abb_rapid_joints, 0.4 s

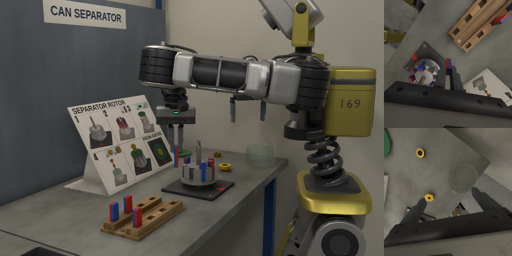R joints 101 120 -91 133 -88 100 -102, 203 -442 1001, 0 0 -100, -90 -44 0, 110. L joints 98 12 -98 99 97 -84 10, 382 -15 979, 0 1 -100, 97 25 0, 11. Torso joints 430. Base. Camera 114 1056 1248, 20 -96 -19, -98 -20 0
T_ROB_R: MoveAbsJ [100.7,119.7,-90.7,133.5,-88.0,99.8,-102.0], vmax, fine, tool0;
T_ROB_R: g_MoveTo 110.0;
T_ROB_L: MoveAbsJ [97.6,12.5,-97.6,99.2,96.7,-83.5,10.2], vmax, fine, tool0;
T_ROB_L: g_MoveTo 11.1;
Set_torso [429.8];
Set_base [0.0,0.0,0.0];

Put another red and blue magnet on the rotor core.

T_ROB_R: MoveAbsJ [100.8,119.7,-90.6,133.4,-87.9,99.8,-102.0], vmax, fine, tool0;
T_ROB_L: MoveAbsJ [97.4,-3.6,-96.8,85.6,97.8,-83.7,26.2], vmax, fine, tool0;
T_ROB_L: g_MoveTo 0.1;
Set_base [-0.3,0.0,0.0];
